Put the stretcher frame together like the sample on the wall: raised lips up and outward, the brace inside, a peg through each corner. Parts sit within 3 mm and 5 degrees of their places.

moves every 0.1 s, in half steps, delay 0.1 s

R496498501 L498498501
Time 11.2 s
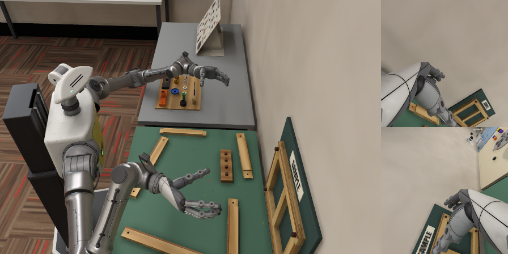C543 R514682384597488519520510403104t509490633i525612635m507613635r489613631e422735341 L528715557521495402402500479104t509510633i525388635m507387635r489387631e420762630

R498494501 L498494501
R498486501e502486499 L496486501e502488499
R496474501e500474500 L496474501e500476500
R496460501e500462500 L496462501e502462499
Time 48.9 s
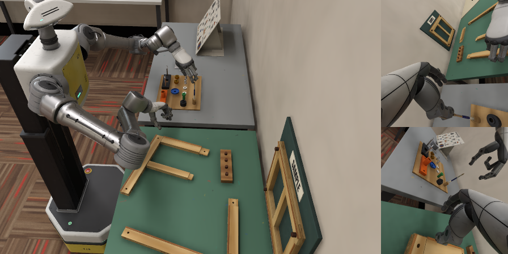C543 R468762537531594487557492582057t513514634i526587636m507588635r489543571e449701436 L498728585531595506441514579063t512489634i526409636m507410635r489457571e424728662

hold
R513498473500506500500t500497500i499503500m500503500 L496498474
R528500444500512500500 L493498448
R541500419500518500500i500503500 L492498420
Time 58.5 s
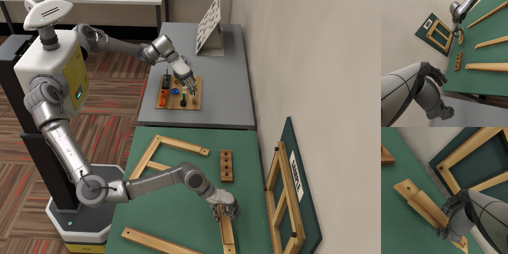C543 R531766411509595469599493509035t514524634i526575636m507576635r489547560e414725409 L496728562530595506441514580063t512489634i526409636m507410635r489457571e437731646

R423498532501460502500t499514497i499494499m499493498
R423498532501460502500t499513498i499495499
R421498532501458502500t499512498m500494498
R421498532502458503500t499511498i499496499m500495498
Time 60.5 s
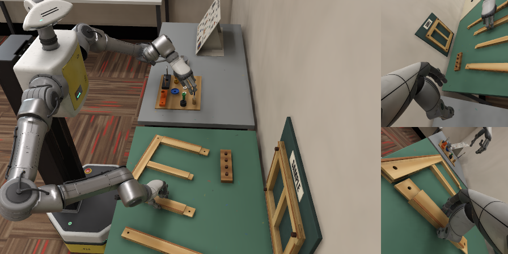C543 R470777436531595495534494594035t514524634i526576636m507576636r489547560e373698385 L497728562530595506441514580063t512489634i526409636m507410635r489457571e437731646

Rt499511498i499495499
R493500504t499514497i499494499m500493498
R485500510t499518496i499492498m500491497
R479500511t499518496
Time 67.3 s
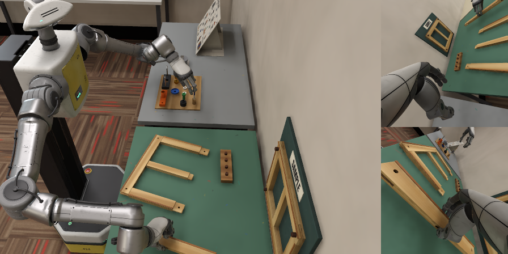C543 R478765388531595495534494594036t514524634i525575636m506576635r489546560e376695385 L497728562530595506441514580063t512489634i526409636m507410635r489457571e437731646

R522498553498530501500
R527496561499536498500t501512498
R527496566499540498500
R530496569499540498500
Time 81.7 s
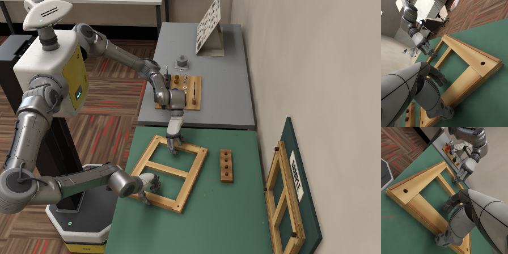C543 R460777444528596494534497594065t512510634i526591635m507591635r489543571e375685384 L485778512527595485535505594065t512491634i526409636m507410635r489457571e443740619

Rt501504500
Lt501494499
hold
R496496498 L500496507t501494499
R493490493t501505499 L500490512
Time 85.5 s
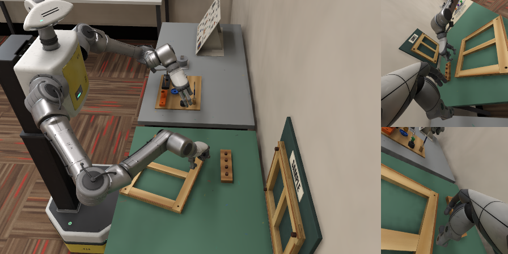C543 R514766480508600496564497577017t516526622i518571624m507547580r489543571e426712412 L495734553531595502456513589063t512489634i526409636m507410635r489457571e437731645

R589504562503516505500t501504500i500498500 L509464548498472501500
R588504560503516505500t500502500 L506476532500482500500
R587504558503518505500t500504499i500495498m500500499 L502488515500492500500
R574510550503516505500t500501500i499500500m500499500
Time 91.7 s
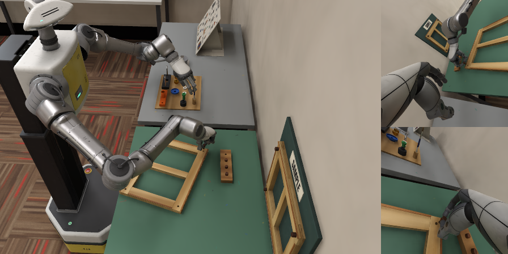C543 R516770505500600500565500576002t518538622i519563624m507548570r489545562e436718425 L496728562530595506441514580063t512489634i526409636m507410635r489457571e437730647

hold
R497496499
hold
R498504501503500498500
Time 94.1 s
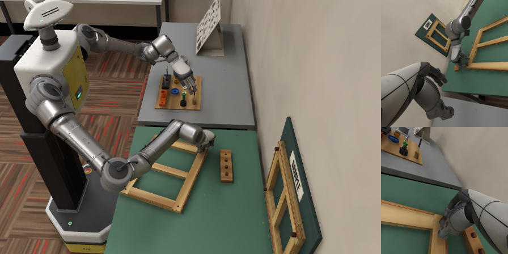C543 R516774505500600504564497576002t518538622i519563624m507548570r489545562e434721425 L496728562530595506441514580063t512489634i526409636m507410635r489457571e437729647

R498514501
R498514501
hold
hold
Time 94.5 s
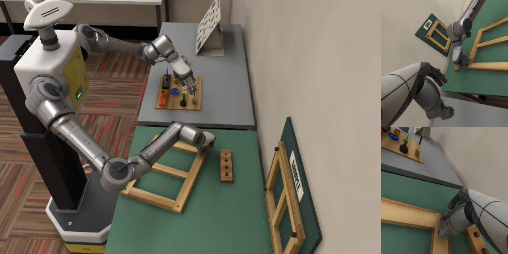C543 R516777505500600504564497576002t518538622i519563624m507548570r489545562e434722426 L496728562530595506441514580063t512489634i526409636m507410635r489457571e437729647

R497498499
hold
Rt501503499i501496498r500501500
Rt500501500i500499500
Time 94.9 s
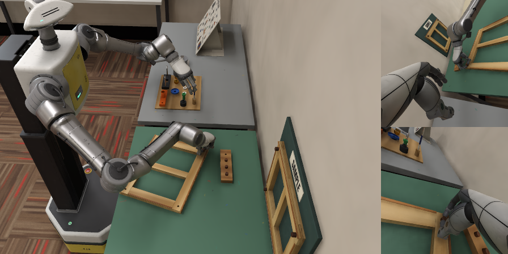C543 R516777505500600504564497576002t518538622i519563624m507548570r489545562e434722426 L496728562530595506441514580063t512489634i526409636m507410635r489457571e437729647

Rt500499500i500501500r500499500
Rr500499500
Rt500499500i500501500
Rt500499500i500501500
Rt499497500i499503500
Rt499496500i499505500
Rt500498500i500504500
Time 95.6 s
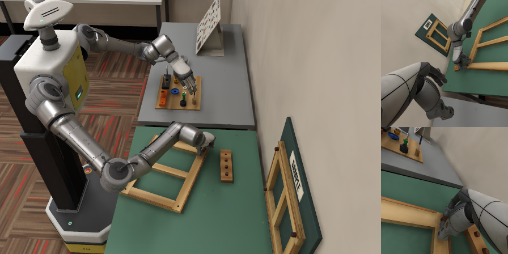C543 R516777505500600504564497576006t517535622i518566624m507548570r489545562e434722426 L496728562530595506441514580063t512489634i526409636m507410635r489457571e437730647

Rt500499500i500501500
hold
R498496501
R498492501
R499472498m500499503r500500502
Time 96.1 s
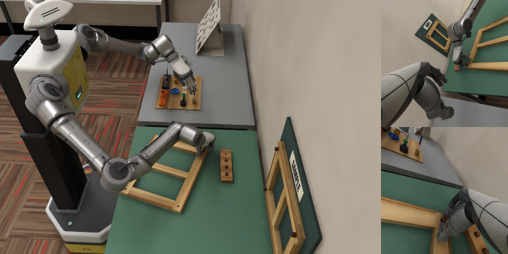C543 R516777505500600504564497576009t517533622i518569624m507548570r489545562e434722426 L496728562530595506441514580063t512489634i526409636m507410635r489457571e437730647

R505452492500502500500m500499506r500499505
R520450468500506500500m500500507r500499506
R537466443498508501500m500500506r500499506
R549484424497510499500m500500504
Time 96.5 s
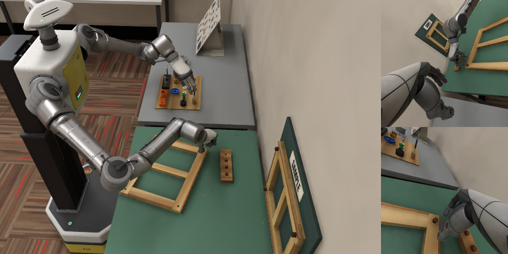C543 R520768499500600503567497574009t517533622i518569624m507547577r489543569e435717423 L496728562530595506441514580063t512489634i526409636m507410635r489457571e437730647

R553492419497512499500
R553498419497512499500m500500502r500500501
R553498419497512499500
R553498419497512499500
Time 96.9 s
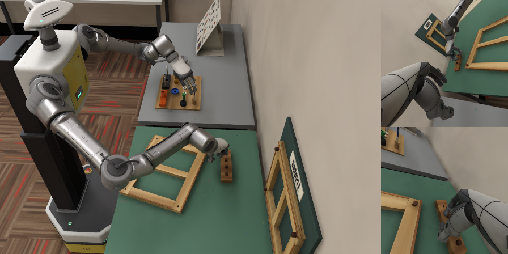C543 R532768482500600502573499569009t517533622i518569624m507547580r489543571e436713423 L496728562530595506441514580063t512489634i526409636m507410635r489457571e437730647

R551498423496512500500
R537510443497510499500
R522522467
R508520486
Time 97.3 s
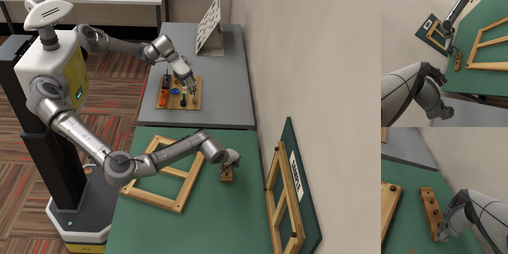C543 R540769470500600501577500564009t517533622i518569624m507547580r489543571e438711425 L496728562530595506441514580063t512489634i526409636m507410635r489457571e437729647

R500506496497502499500
R497498502
hold
hold
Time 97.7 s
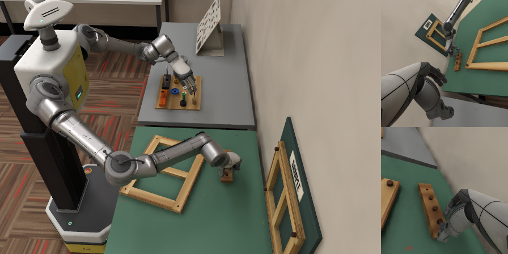C543 R540771469500600500577500563009t517533622i518569624m507547580r489543571e439712425 L496728562530595506441514580063t512489634i526409636m507410635r489457571e437729647

hold
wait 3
R498508504e505498508
R498518504
R498522501
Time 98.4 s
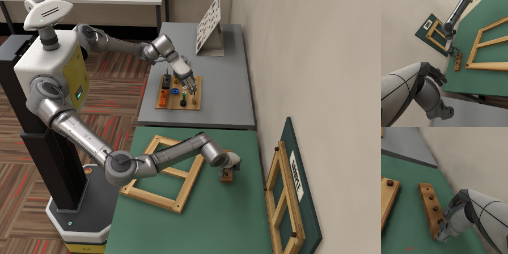C543 R541773470500600500577500563009t517533622i518569624m507547580r489543571e439712426 L496728562530595506441514580063t512489634i526409636m507410635r489457571e437729647

R497522499
hold
R498502501
hold
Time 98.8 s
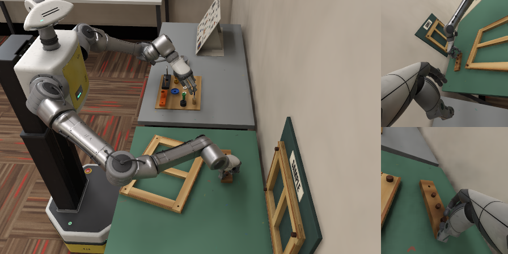C543 R541776469500600500577500563008t517533622i518568624m507547580r489543571e439714427 L496728562530595506441514580063t512489634i526409636m507410635r489457571e437729647

hold
Rt500502500i500498500
Rt501505500i500495500
Rt501505500
Rt501506500i501495500
Rt500501500i500499500
Rt500503498i500497498m500500499
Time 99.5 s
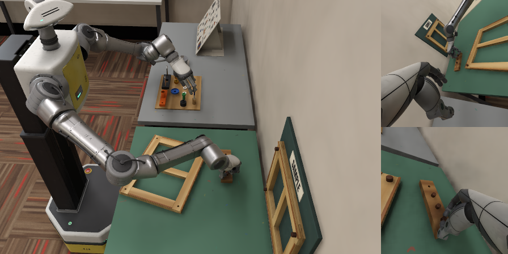C543 R541776469500600500577500563002t517537623i519565624m507547580r489543571e439714427 L496728562530595506441514580063t512489634i526409636m507410635r489457571e437729647

Rt501505497i501495497m500500496r500500497
Rt500505498
Rt500505499m500500496r500500497
Rt500505499m500500497r500500497
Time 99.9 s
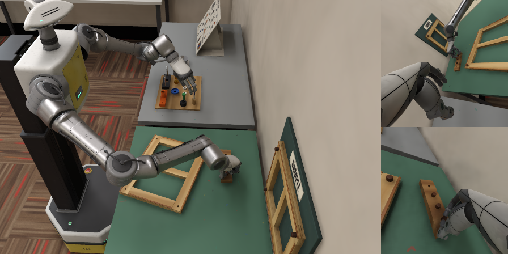C543 R541776469500600500577500563001t518538622i519564623m507547577r489543569e439714427 L496728562530595506441514580063t512489634i526409636m507410635r489457571e437729647

Rt500505499m500500497r500500497
R497496502m500500497r500500497
R497488502
R497480499m500500497r500501498
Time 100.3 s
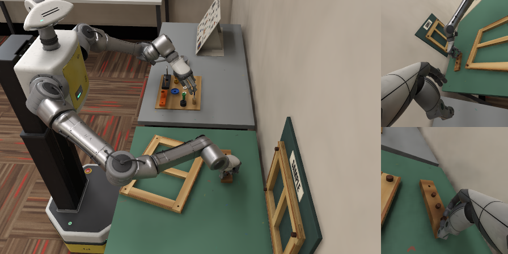C543 R541776469500600500577500563001t518538622i519564623m507547572r489543565e439714427 L496728562530595506441514580063t512489634i526409636m507410635r489457571e437729647

R498476501
R497476502
R497472502m500501499r500501499
R497468499
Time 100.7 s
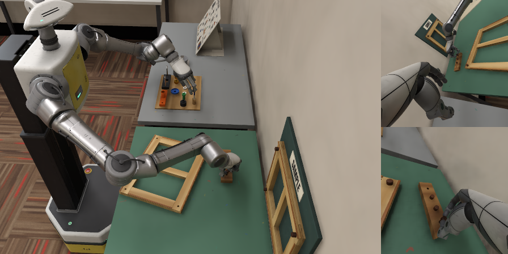C543 R541772470500600500577500563001t518538622i519564623m507547570r489544563e439712426 L496728562530595506441514580063t512489634i526409636m507410635r489457571e437729647

R497476499
hold
hold
R498498501
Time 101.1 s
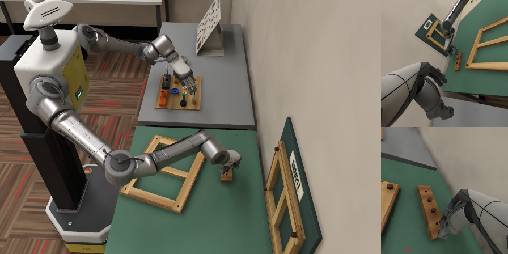C543 R540768469500600500577500563001t518538622i519564623m507548569r489545562e439710425 L496728562530595506441514580063t512489634i526409636m507410635r489457571e437729647

R496496500
R481484488500498500500
R461474473500496500500
R435478454500494500500
R416490439500492500500
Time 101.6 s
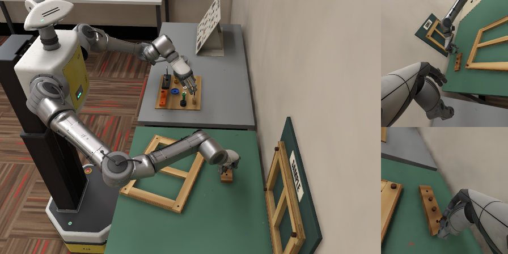C543 R537766467500600500577500564001t518538622i519564623m507548569r489545562e436709420 L497728562530595506441514580063t512489634i526409636m507410635r489457571e437729647

R408498433501490502500
R407500431501490502500
R407500431501490502500e423478438
R405500432501490502500e420470442
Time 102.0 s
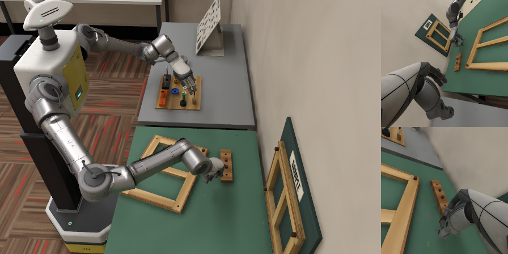C543 R520765454501600500573500569001t518538622i519564623m507548569r489545562e420707405 L496728562530595506441514580063t512489634i526409636m507410635r489457571e437729647

R405498432501490502500
R405500432501490502500
R408502433501492502500
R415506438501492502500
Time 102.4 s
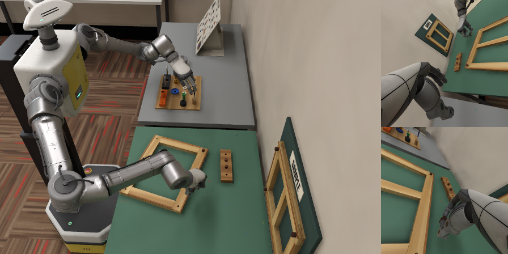C543 R499765438501600500567499574001t518538622i519564623m507548569r489545562e398698391 L496728562530595506441514580063t512489634i526409636m507410635r489457571e437729647

R440520458501494502500
R467534478
R489528493
hold
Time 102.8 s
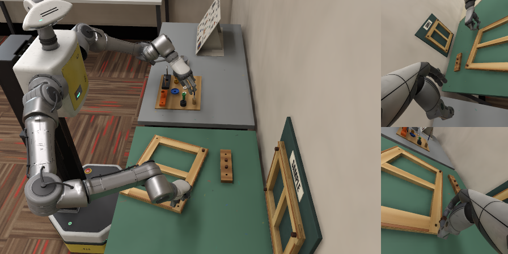C543 R488770430501600500565499576001t518538622i519564623m507548569r489545562e392697389 L496728562530595506441514580063t512489634i526409636m507410635r489457571e437729647

hold
hold
hold
hold
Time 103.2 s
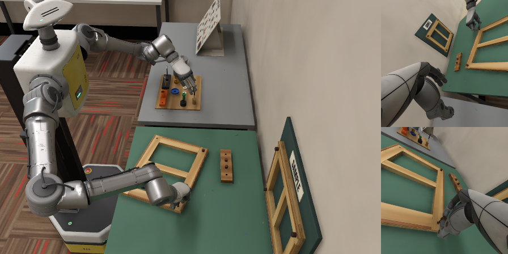C543 R488771429500600500565500576001t518538622i519564623m507548569r489545562e392697389 L496728562530595506441514580063t512489634i526409636m507410635r489457571e437729647

R498502501
R497506502
R497508502
R499506503
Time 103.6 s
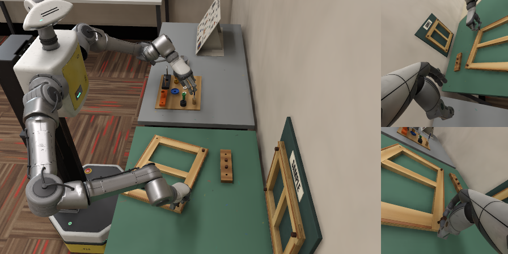C543 R488772429500600500565500576001t518538622i519564623m507548569r489545562e392698389 L496728562530595506441514580063t512489634i526409636m507410635r489457571e437729647

R499506503
R499506503
R497504502
hold
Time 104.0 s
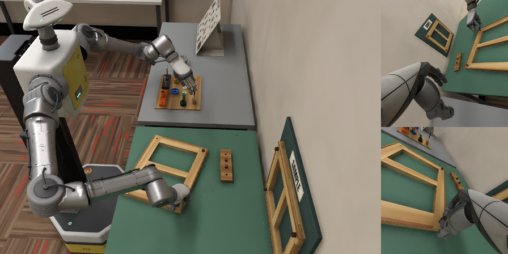C543 R488773430500600500565500576001t518538622i519564623m507548569r489545562e392699389 L496728562530595506441514580063t512489634i526409636m507410635r489457571e437729647

hold
hold
R498504501
R498510501
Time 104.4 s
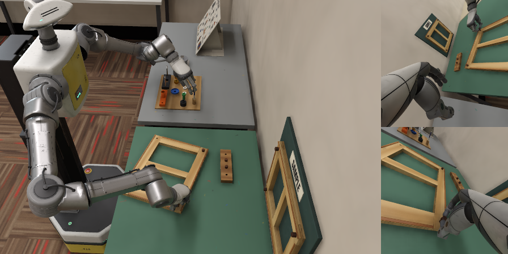C543 R488774430500600500565500576001t518538622i519564623m507548569r489545562e392699389 L496728562530595506441514580063t512489634i526409636m507410635r489457571e437729647

R498514501
R498512501
R497506502
hold
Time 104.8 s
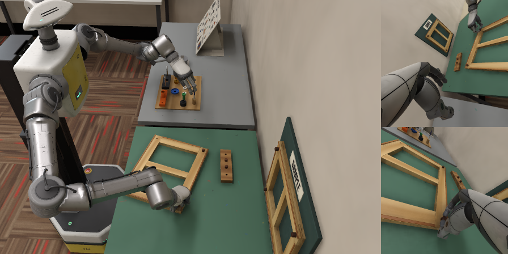C543 R488776429500600500565500576001t518538622i519564623m507548569r489545562e392701389 L496728562530595506441514580063t512489634i526409636m507410635r489457571e437729647

hold
hold
Rt500503499i500498500
Rt500500499i500499500
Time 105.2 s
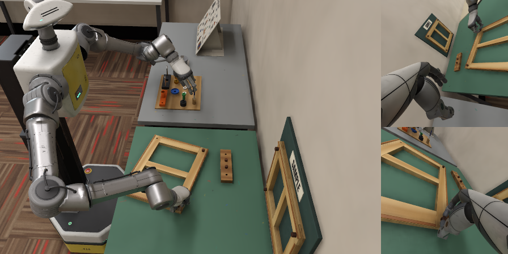C543 R488777429500600500565500576001t518538622i519564623m507548569r489545562e392701389 L496728562530595506441514580063t512489634i526409636m507410635r489457571e437729647

Rt500499500i500501500
Rt500499500
Rt500499500i500501499
Rt500499500i500501500
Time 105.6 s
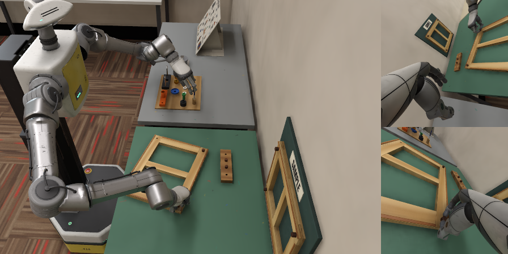C543 R488777429500600500565500576004t517537622i519565624m507548569r489545562e392701389 L496728562530595506441514580063t512489634i526409636m507410635r489457571e437729647

Rt500497500i500503500
hold
Rt500497500m500499504r500499504
Rm500500506r500499506
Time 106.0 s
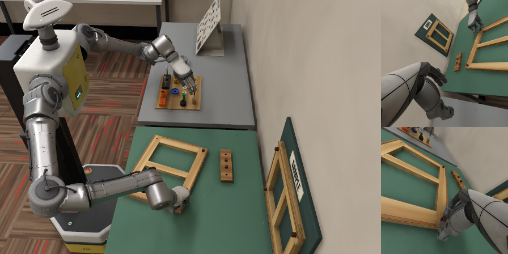C543 R488777429500600500565500576008t517534622i519568623m507548569r489545562e392701389 L496728562530595506441514580063t512489634i526409636m507410635r489457571e437729647

Ri499500500m500500507r500499506
R499496503m499500506r500499505
R500480504m499499505
R502454506m500500502r500500502
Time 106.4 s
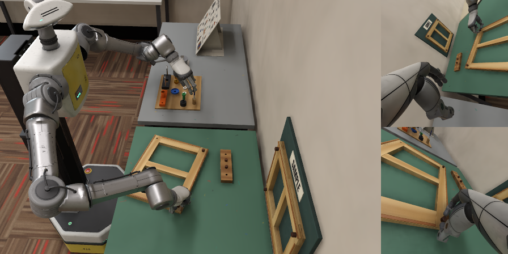C543 R488777429500600500565500576009t517533622i518568623m507547577r489543569e392701389 L496728562530595506441514580063t512489634i526409636m507410635r489457571e437729647

R518444521m500500502
R548458545500504500500e551504517
R570480569500508500500e574524531
R579492576500508500500
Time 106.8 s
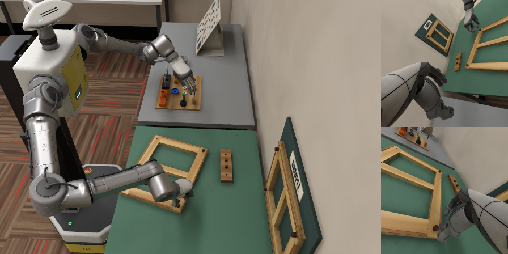C543 R493768434500600500565500576009t517533622i518569623m507547580r489543571e396699390 L496728562530595506441514580063t512489634i526409636m507410635r489457571e437729647

R580496577500508500500
R578496578499508498500
R578496578499508498500
R578496578499508498500
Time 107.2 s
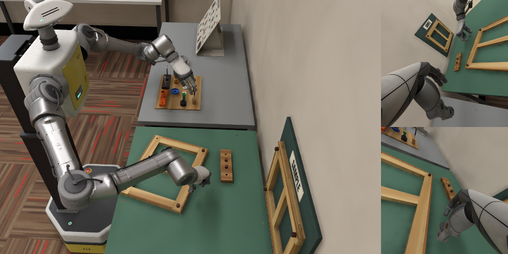C543 R511768451499600501570500571009t517533622i518569623m507547580r489543571e416707402 L496728562530595506441514580063t512489634i526409636m507410635r489457571e437729647

R580498577499508498500
R580498577498510497500
R577498577498510497500
R577496577501508497500
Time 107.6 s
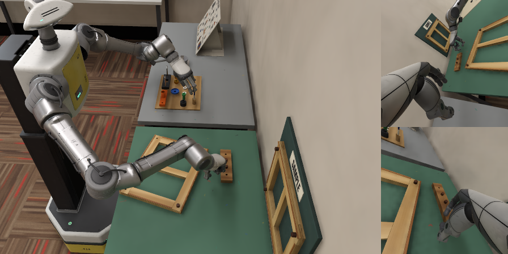C543 R526768465499600500574501567009t517533622i518569623m507547580r489543571e428710413 L496728562530595506441514580063t512489634i526409636m507410635r489457571e437729647

R565504565501506497500
R546520547499506498500
R523524525
R508514509
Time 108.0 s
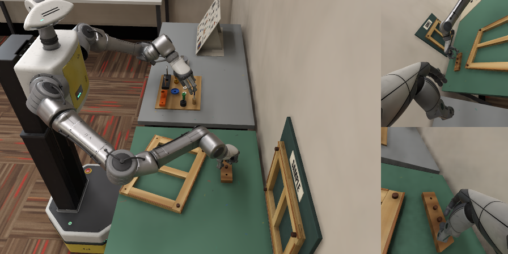C543 R540769478499600501577501564009t517533622i518569623m507547580r489543571e440712428 L496728562530595506441514580063t512489634i526409636m507410635r489457571e437729647

hold
hold
hold
hold
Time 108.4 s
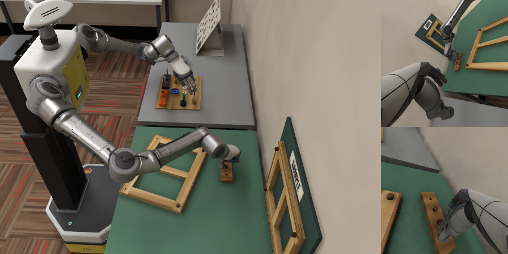C543 R541771479499600500577500563009t517533622i518569623m507547580r489543571e441713430 L496728562530595506441514580063t512489634i526409636m507410635r489457571e437729647

hold
R497498499
hold
R497498499
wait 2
R498508501
R498520501
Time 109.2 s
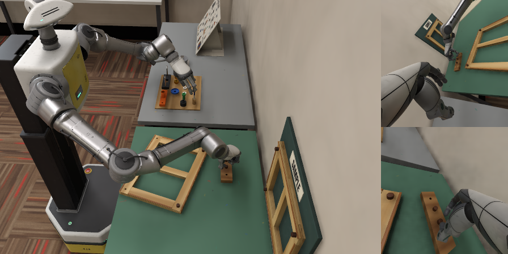C543 R541772479500600500578500563009t517533622i518569623m507547580r489543571e441714430 L496728562530595506441514580063t512489634i526409636m507410635r489457571e437729647

R498524501
R498520501
R497512502
R496504500
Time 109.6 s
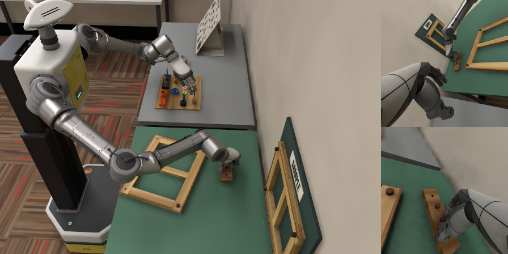C543 R541776479499600500578500563009t517533622i518568623m507547580r489543571e441716431 L496728562530595506441514580063t512489634i526409636m507410635r489457571e437729647

hold
R497498499
Rt500502500i500499500
Rt501505500i501496500
hold
Rt501505500i500496500
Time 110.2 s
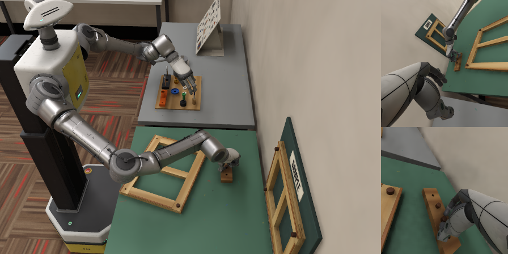C543 R541776479500600500578500563006t517535622i518568623m507547580r489543571e441716431 L496728562530595506441514580063t512489634i526409636m507410635r489457571e437729647

Rt501505500i500496500
Rt500501500i500499500
Rt500503498i500497498m500500498r500500498
Rt500504498i501496498m500500496r500500497
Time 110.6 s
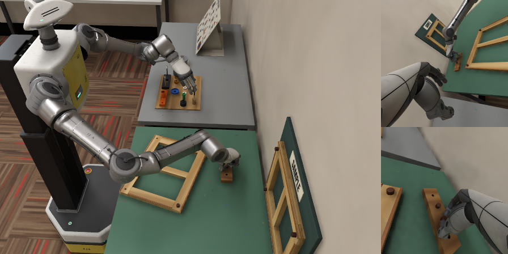C543 R541776479500600500578500563002t518538623i519565624m507547580r489543571e441716431 L496728562530595506441514580063t512489634i526409636m507410635r489457571e437729647

Rt501505498i501495498r500500497
Rt500505499m500500497r500500497
Rt500505499m500500497r500500497
Rt500504499m500500497r500500497
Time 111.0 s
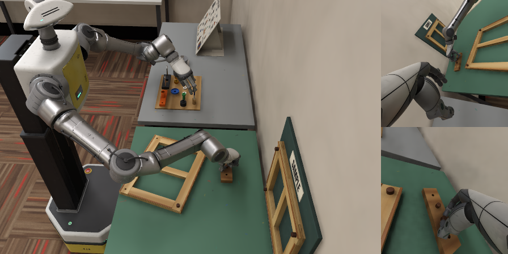C543 R541776479500600500578500563001t518539622i519564623m507547576r489544568e441716431 L496728562530595506441514580063t512489634i526409636m507410635r489457571e437729647

Rt500504499m500500497r500501497
R498496501t500504499m500500497r500501497
R498490501
R498482501t500505498m500501498r500501498
